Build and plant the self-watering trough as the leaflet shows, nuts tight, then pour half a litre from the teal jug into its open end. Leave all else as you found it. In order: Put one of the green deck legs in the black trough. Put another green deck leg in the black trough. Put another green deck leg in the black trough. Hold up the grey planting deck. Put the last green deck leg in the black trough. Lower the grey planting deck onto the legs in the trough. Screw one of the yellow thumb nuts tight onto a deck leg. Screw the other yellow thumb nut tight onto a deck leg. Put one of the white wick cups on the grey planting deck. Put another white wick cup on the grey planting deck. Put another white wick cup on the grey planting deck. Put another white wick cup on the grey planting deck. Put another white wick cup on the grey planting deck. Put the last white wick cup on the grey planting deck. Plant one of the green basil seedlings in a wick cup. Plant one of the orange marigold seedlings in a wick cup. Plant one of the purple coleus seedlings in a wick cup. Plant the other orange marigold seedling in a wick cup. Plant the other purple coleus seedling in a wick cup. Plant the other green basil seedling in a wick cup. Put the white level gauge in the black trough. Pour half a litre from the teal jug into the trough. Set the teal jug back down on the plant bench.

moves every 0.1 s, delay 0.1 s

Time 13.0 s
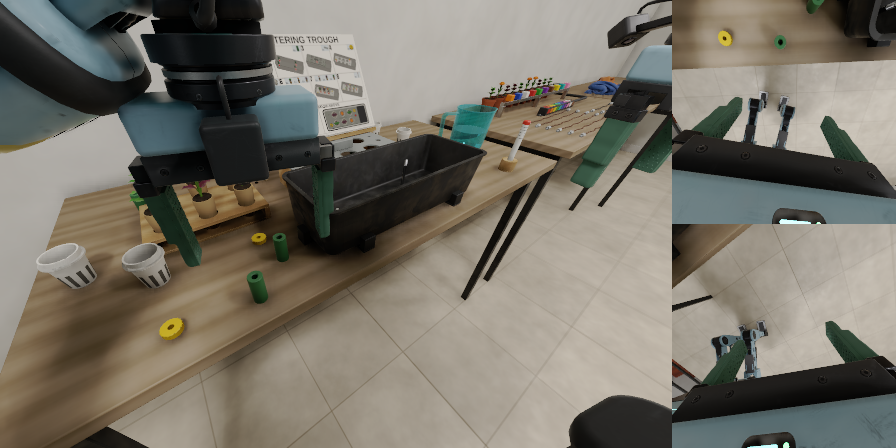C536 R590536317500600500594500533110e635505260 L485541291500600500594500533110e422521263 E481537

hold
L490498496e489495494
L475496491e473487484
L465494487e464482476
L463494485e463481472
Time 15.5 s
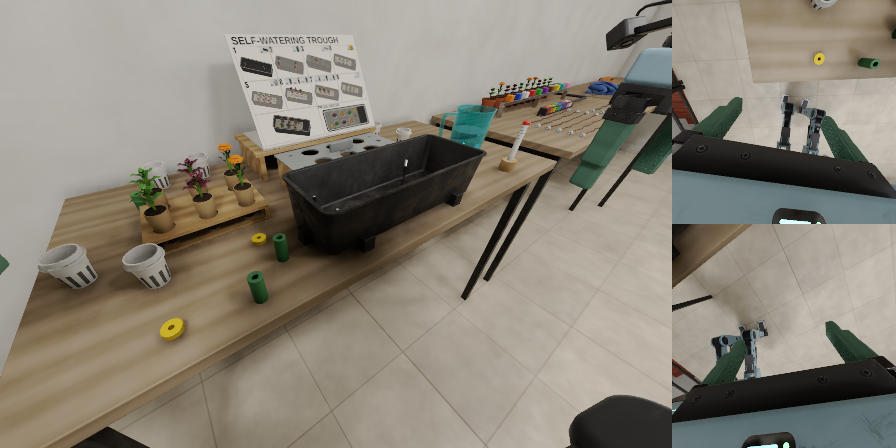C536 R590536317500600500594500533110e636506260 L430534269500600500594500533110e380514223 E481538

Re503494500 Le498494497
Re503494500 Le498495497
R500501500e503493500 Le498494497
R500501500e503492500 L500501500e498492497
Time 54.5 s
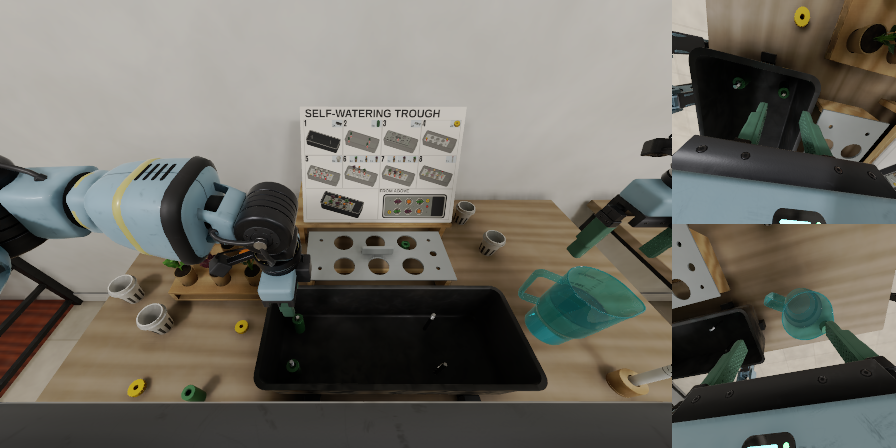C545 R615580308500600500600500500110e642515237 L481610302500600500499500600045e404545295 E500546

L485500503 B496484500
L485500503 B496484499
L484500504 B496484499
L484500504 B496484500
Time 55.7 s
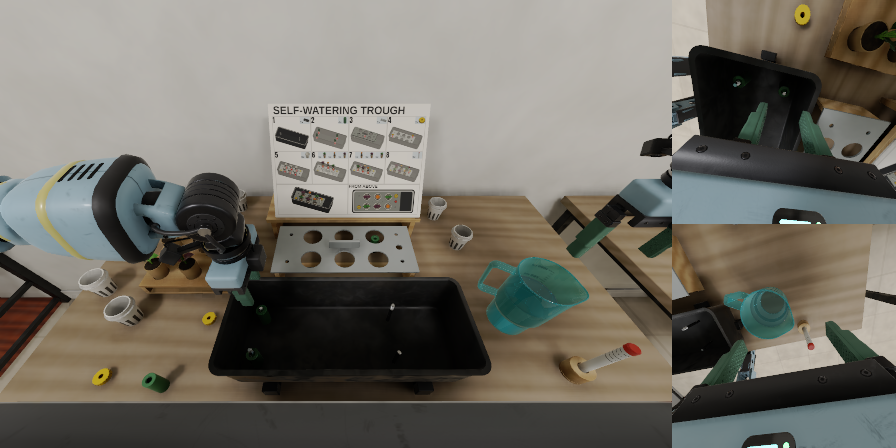C545 R615581308500600500600500500110e642515237 L461610307500600500499500600045e387544285 E500546

L486500503 B497487500
L487500503 B497487500
L488500503 B497488500
L490500503 B497489499
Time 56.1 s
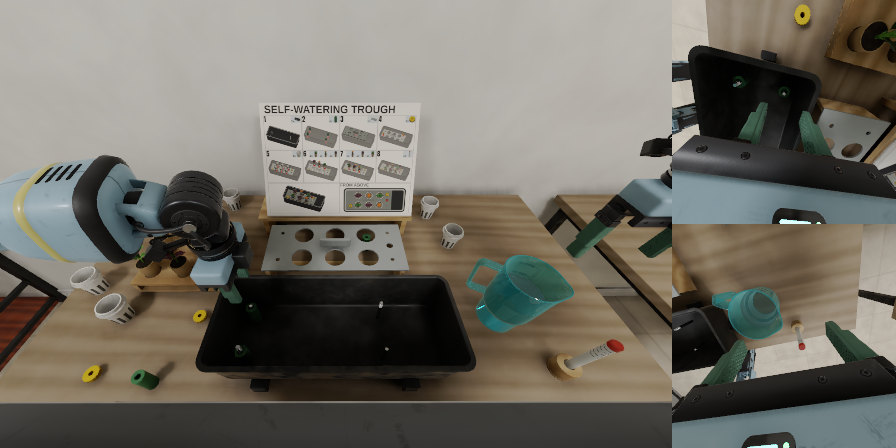C545 R615580308500600500600500500110e642515237 L455610309500600500499500600045e383545281 E500546

L491500502 B497490499
L492500502 B498492500
L493500502 B499493500
L493500502 B499494500
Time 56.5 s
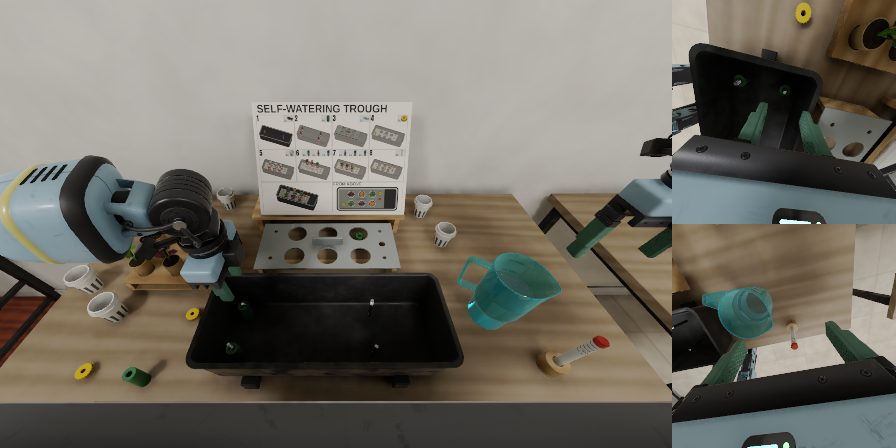C545 R615581308500600500600500500110e642515237 L451610310500600500499500600045e381545279 E500546

L495500501 B499495500
L497500501 B499497500
B499498500
L498501500
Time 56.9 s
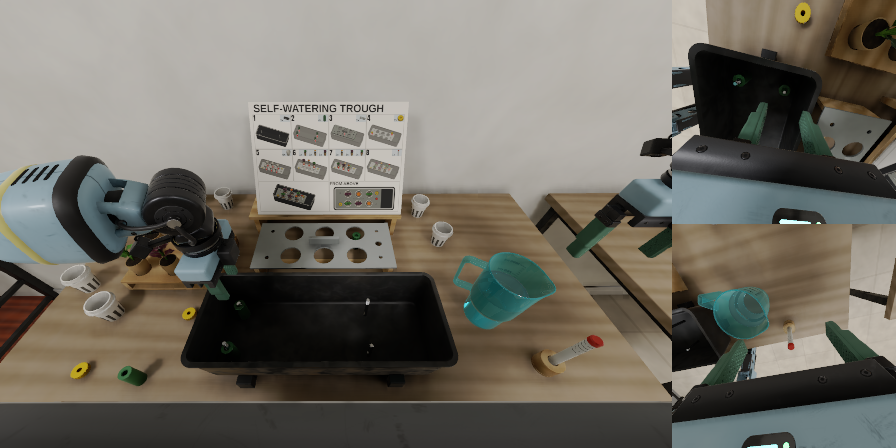C545 R615581308500600500600500500110e642515237 L449610310500600500499500600045e379545277 E500546

hold
L500500500
hold
hold
L492500494
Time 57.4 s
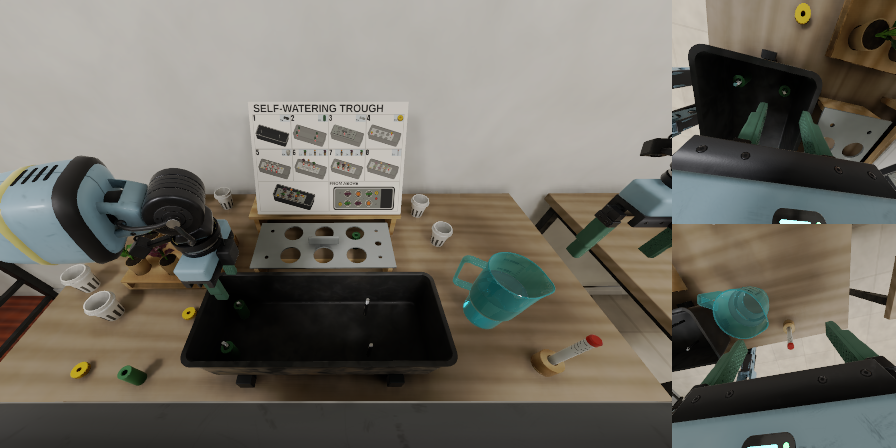C545 R615580308500600500600500500110e642515237 L449610310500600500499500600045e379545277 E500546

L483500488
L476500483
L471501480
L467501477
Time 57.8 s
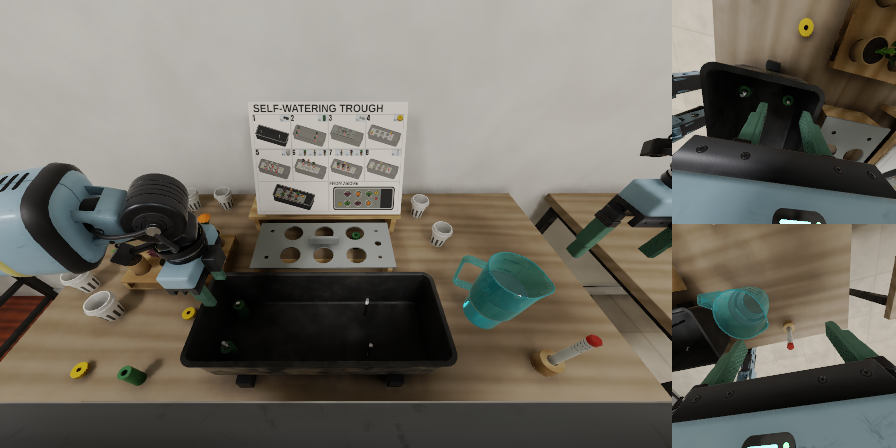C545 R615580308500600500600500500110e642515237 L442610306500600500499500600045e374545271 E500546

L465501475
L463501473
L462502472
L461502472
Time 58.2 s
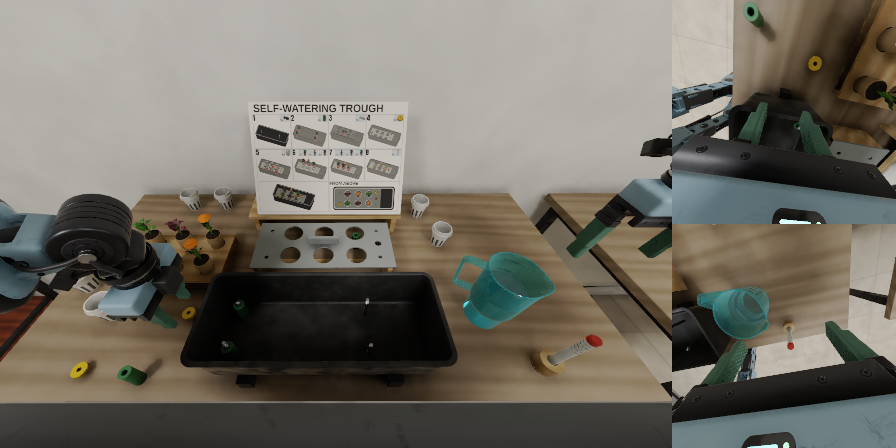C545 R615581308500600500600500500110e642515237 L430610297500600501499499600045e363546253 E500546

L461503473
L462505475
L464508477
L470512481
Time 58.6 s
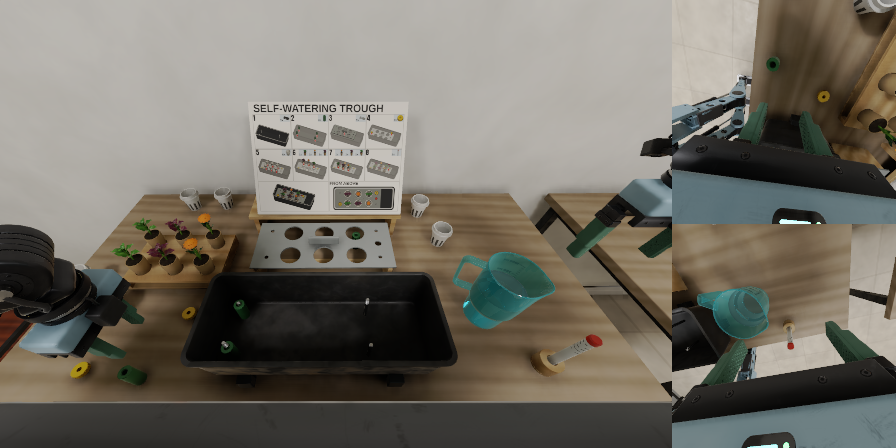C545 R615580308500600500600500500110e642515237 L411612284500600501499499600045e357547229 E500546

L477517485
L487521492
L495522497
L499519500
